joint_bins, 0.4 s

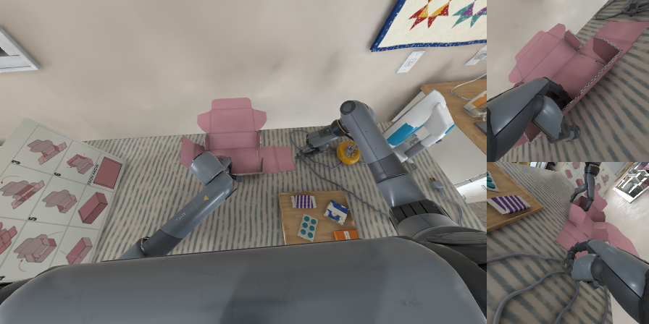R joints 14 39 -7 85 76 -89 -81, 508 -324 927, 2 -2 -100, 2 100 -2, 0, tips 35 77 95, 30 110 121, 6 40 65, -13 38 59. L joints 1 20 -47 115 -4 -79 41, 425 41 928, -14 2 -99, -97 20 14, 48, tips 17 -15 123, 27 -79 125, 6 -79 125, -15 -79 121. Torso joints 813. Base. Head -5 59. Camera 114 -5 1552, 51 -4 -86, -8 -100 0

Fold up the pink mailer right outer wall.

130 127 127 125 127 129 127 0 128 128 128 128 128 128 128 128 128 128 128 128 128 128 128 128 128 128 128 146 128 128 128 128 128 128 128 128 128 128 128 128 128 128 128 128 128 128
